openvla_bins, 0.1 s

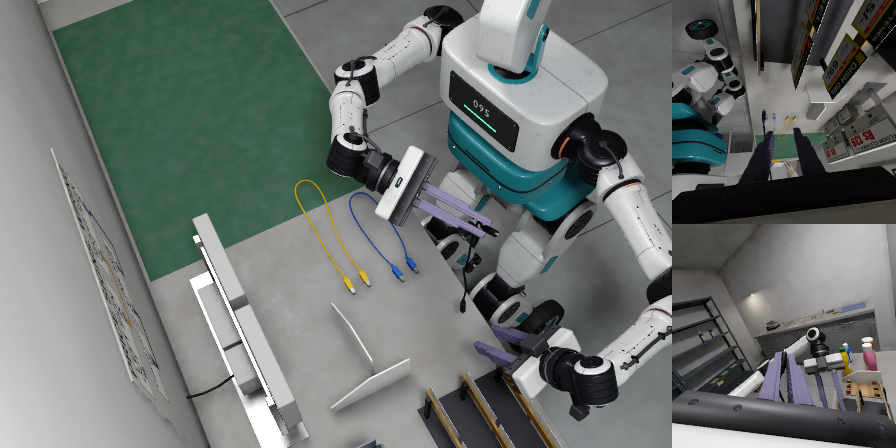R 239 4 1201, 85 47 -23, -47 88 9, 11. L 287 216 1365, -44 -11 89, -75 59 -30, 36. Base. Camera 1522, -8 -53 -85

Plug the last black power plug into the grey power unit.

128 128 128 128 128 128 0 126 125 142 126 135 138 71 128 128 128
